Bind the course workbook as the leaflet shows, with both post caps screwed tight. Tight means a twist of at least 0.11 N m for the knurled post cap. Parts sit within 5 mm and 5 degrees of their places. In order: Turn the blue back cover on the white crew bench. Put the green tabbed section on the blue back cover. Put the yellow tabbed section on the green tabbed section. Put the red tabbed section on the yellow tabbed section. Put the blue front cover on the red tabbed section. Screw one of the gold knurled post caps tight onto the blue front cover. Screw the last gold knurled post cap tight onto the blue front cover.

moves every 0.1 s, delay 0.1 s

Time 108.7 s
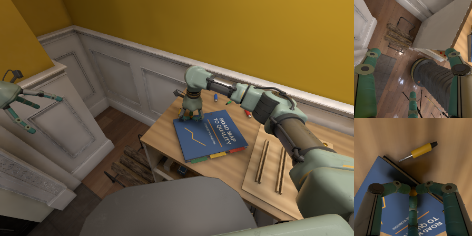C549 R518640373500600500591500542014t500485632i513507632m487508632e573579328 L370605352539591517581458541142t500582647i571459647m429459647e368555273 E491549

R501498498500450500500t500497500i502501500m498501500e494510498
R501499499500432500500t500496499i503502499m497502499
R501499499500424500500
R501500499500422500500t500497500i503502500m498502500
R501499499500421500500
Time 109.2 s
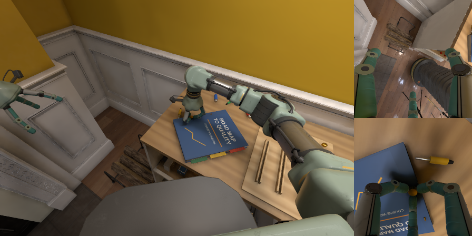C549 R518640373500600500548500588021t500481632i516509632m484509631e573582327 L370605352539591517581458541142t500582647i571459647m429459647e368555273 E491549

R501499499500421500500m499501501
R501498499500421500500e492511497
R501498499500421500500
R501499499500420500500
R501500499500420500500
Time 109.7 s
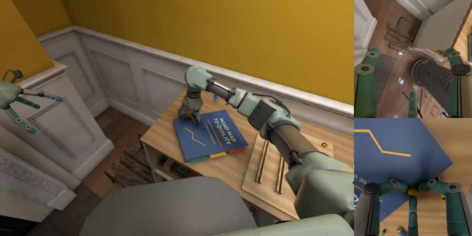C549 R519640373500600500444500583025t500479632i518510632m483510632e571586326 L370605352539591517581458541142t500582647i571459647m429459647e368555274 E491549

R501499499500421500500
R501499499500421500500e491511497
R501499499500421500500
R501498499500420500500
R501498499500420500500
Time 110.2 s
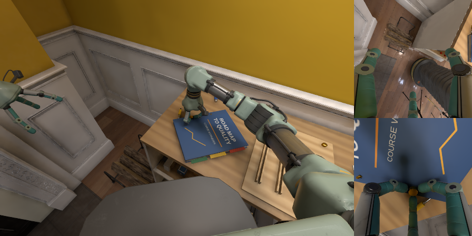C549 R519640373500600500401500488025t500479632i518510632m482510632e570590325 L370605352539591517581458541142t500582647i571459647m429459647e368555274 E491549

R501499498500421500500
R501499498500421500500e491510496
R501499498501421500500
R501498499500421500500
R501499499500421500500
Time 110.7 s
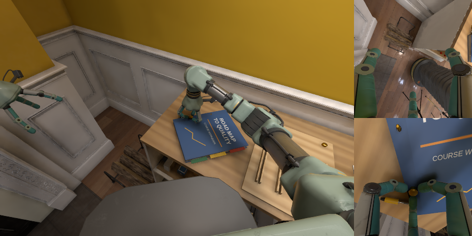C549 R519640373500600499465500406025t500479632i518510632m482510632e568593323 L370605352539591517581458541142t500582647i571459647m429459647e368555274 E491549

R501498499500421500500e489509497
R501499499500420500500
R501498498500420500500
R501498498500420500500
R501498498500425501500
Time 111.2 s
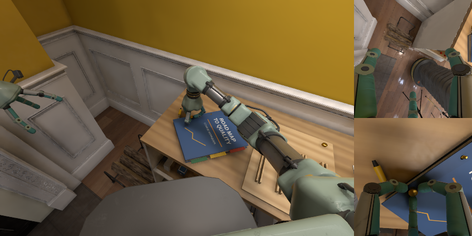C549 R519640373501600500567499426025t500479632i518510632m482510632e565596322 L370605352539591517581458541142t500582647i571459647m429459647e368555274 E491549

R501499499500445500500
R501499499500469500500
R501499499500487500500
hold
hold
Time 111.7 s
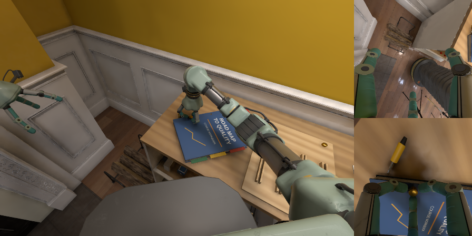C549 R519640373501600500599499486025t500479632i518510632m482510632e564598321 L370605352539591517581458541142t500582647i571459647m429459647e368555274 E491549

hold
hold
R501498498500502500500t500505500i496498500m504498500
R501498498500505500500e495502499
R501498498500511500500m504498500
R501498499500519500500t500499500i499500500m500499500
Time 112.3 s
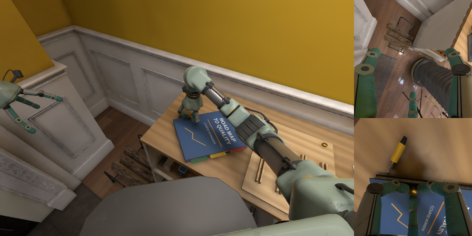C549 R519640373501600500599499483017t500484632i515508632m486509632e564598321 L370605352539591517581458541142t500582647i571459647m429459647e368555274 E491549

R501498499500537500500t500501499i497498498m503498498
R502498499501555500500t500503498i495497496m505497496
R502498499501568500500i495497497m505497497
R501498499501574500500i495498497m505497497e503493503
R501498499500576500500t500503498i494498497m505496497
